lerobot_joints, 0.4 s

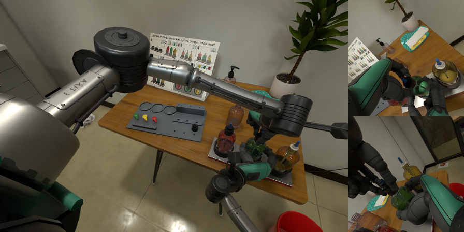R joints 20 11 -59 95 119 91 -11, 506 -57 837, 96 11 -26, 11 -99 0, 55, tips 15 9 124, 24 78 125, 7 79 125, -10 42 56, -22 42 51. L joints 100 13 -106 97 52 -79 98, 509 -50 897, 2 3 -100, -99 -11 -2, 21, tips 15 -26 125, 24 -64 125, 6 -60 125, -10 -43 55, -22 -42 50. Torso joints 249. Base. Head 27 39. Camera 127 39 1304, 61 35 -71, 45 -89 -5
{"right_j1.pos": 20.0, "right_j2.pos": 10.8, "right_j3.pos": -58.9, "right_j4.pos": 94.9, "right_j5.pos": 118.8, "right_j6.pos": 90.9, "right_j7.pos": -11.3, "right_grip.pos": 57, "right_thumb_x.pos": 14.9, "right_thumb_y.pos": 8.9, "right_thumb_z.pos": 124.2, "right_index_x.pos": 23.6, "right_index_y.pos": 78.0, "right_index_z.pos": 125.2, "right_middle_x.pos": 6.6, "right_middle_y.pos": 78.9, "right_middle_z.pos": 125.4, "right_ring_x.pos": -10.4, "right_ring_y.pos": 42.3, "right_ring_z.pos": 56.0, "right_little_x.pos": -22.0, "right_little_y.pos": 41.8, "right_little_z.pos": 50.9, "left_j1.pos": 99.8, "left_j2.pos": 12.9, "left_j3.pos": -105.5, "left_j4.pos": 96.9, "left_j5.pos": 52.3, "left_j6.pos": -79.5, "left_j7.pos": 98.0, "left_grip.pos": 22, "left_thumb_x.pos": 14.7, "left_thumb_y.pos": -25.9, "left_thumb_z.pos": 124.6, "left_index_x.pos": 23.7, "left_index_y.pos": -64.0, "left_index_z.pos": 125.5, "left_middle_x.pos": 5.6, "left_middle_y.pos": -59.9, "left_middle_z.pos": 124.8, "left_ring_x.pos": -9.8, "left_ring_y.pos": -42.9, "left_ring_z.pos": 55.4, "left_little_x.pos": -22.0, "left_little_y.pos": -41.6, "left_little_z.pos": 50.5, "t1.pos": 248.8, "forward.pos": 0.0, "left.pos": 0.0, "turn_left.pos": 0.0, "pan.pos": 26.9, "tilt.pos": 38.9}

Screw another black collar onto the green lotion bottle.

{"right_j1.pos": 20.0, "right_j2.pos": 10.8, "right_j3.pos": -58.9, "right_j4.pos": 95.0, "right_j5.pos": 118.8, "right_j6.pos": 90.9, "right_j7.pos": -11.3, "right_grip.pos": 41, "right_thumb_x.pos": 16.0, "right_thumb_y.pos": 22.6, "right_thumb_z.pos": 123.3, "right_index_x.pos": 22.9, "right_index_y.pos": 70.4, "right_index_z.pos": 124.2, "right_middle_x.pos": 6.5, "right_middle_y.pos": 71.3, "right_middle_z.pos": 124.1, "right_ring_x.pos": -10.6, "right_ring_y.pos": 42.5, "right_ring_z.pos": 55.9, "right_little_x.pos": -21.6, "right_little_y.pos": 41.9, "right_little_z.pos": 50.7, "left_j1.pos": 101.6, "left_j2.pos": 25.4, "left_j3.pos": -108.2, "left_j4.pos": 101.1, "left_j5.pos": 59.2, "left_j6.pos": -46.4, "left_j7.pos": 52.8, "left_grip.pos": 7, "left_thumb_x.pos": 15.0, "left_thumb_y.pos": -37.9, "left_thumb_z.pos": 121.6, "left_index_x.pos": 22.6, "left_index_y.pos": -56.7, "left_index_z.pos": 123.5, "left_middle_x.pos": 6.6, "left_middle_y.pos": -56.9, "left_middle_z.pos": 123.8, "left_ring_x.pos": -9.9, "left_ring_y.pos": -43.1, "left_ring_z.pos": 55.2, "left_little_x.pos": -21.7, "left_little_y.pos": -41.6, "left_little_z.pos": 50.4, "t1.pos": 248.7, "forward.pos": 0.0, "left.pos": -0.1, "turn_left.pos": 0.0, "pan.pos": 26.9, "tilt.pos": 38.9}
